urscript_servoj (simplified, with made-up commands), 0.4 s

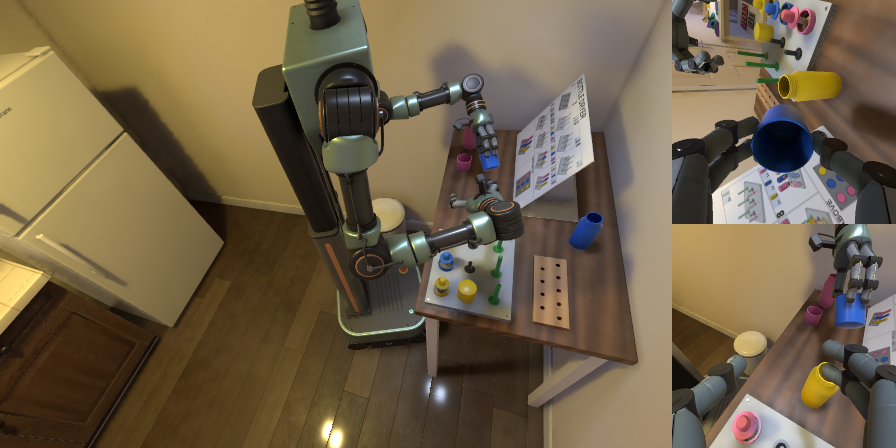R joints -10 20 108 79 -91 0, 354 -122 228, -5 86 -51, 99 13 11, 69, tips 0 -44 145, 12 43 146, -12 43 146. L joints 7 1 88 59 -91 -85, 461 48 195, 2 -85 -53, -2 53 -85, 45, tips 0 31 145, 12 -30 146, -12 -32 147. Torso joints 940. Base. Camera 111 -768 994, -16 62 -77, 97 -4 -23
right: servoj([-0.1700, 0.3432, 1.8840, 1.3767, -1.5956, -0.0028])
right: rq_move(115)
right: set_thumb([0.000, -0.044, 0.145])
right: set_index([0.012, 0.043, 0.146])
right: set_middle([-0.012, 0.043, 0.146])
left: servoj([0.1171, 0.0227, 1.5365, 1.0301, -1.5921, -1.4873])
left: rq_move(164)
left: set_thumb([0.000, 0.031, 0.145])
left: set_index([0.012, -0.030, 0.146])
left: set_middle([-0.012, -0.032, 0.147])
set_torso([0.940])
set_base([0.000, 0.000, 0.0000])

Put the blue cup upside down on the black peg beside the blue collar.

right: servoj([-0.1194, 0.2418, 1.7831, 1.5502, -1.5707, 0.0165])
right: rq_move(114)
right: set_thumb([0.000, -0.043, 0.145])
left: servoj([0.0277, 0.0564, 1.6006, 1.3559, -1.5737, -1.5116])
left: rq_move(193)
left: set_thumb([0.000, 0.018, 0.142])
left: set_index([0.012, -0.020, 0.144])
left: set_middle([-0.012, -0.020, 0.145])
set_base([0.000, 0.000, 0.0001])
